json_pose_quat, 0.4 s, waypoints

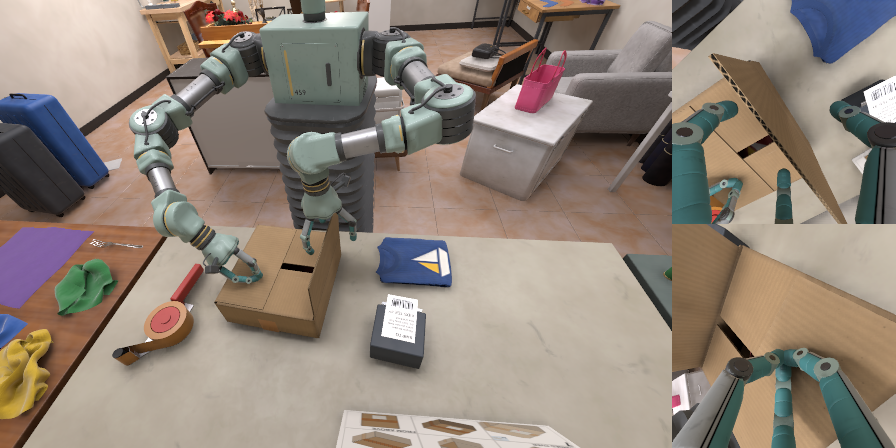R 577 -59 919, 1 65 -76, -1 -76 -65, 0, tips 0 -6 147, 5 3 146, -6 2 146. L 473 121 999, 0 8 -100, -1 100 8, 111, tips 0 63 147, 55 -31 147, -55 -32 147. Base. Camera 965 300 1561, -67 -21 -71, -23 97 -7
{"right": {"position": [0.577, -0.059, 0.919], "rotation": [0.344, -0.939, 0.004, -0.002], "gripper": 0.000, "thumb": [0.000, -0.006, 0.147], "index": [0.005, 0.003, 0.146], "middle": [-0.006, 0.002, 0.146]}, "left": {"position": [0.473, 0.121, 0.999], "rotation": [0.002, -0.004, 0.999, 0.041], "gripper": 0.111, "thumb": [0.000, 0.063, 0.147], "index": [0.055, -0.031, 0.147], "middle": [-0.055, -0.032, 0.147]}, "base": [0.000, 0.000, 0.000]}

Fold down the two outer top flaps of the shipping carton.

{"right": {"position": [0.577, -0.058, 0.911], "rotation": [0.342, -0.940, 0.004, -0.001], "gripper": 0.040, "thumb": [0.000, 0.022, 0.127], "index": [-0.027, -0.016, 0.116], "middle": [0.026, -0.015, 0.117]}, "left": {"position": [0.464, 0.105, 1.015], "rotation": [0.000, -0.006, 1.000, 0.018], "gripper": 0.110, "index": [0.055, -0.031, 0.146]}}
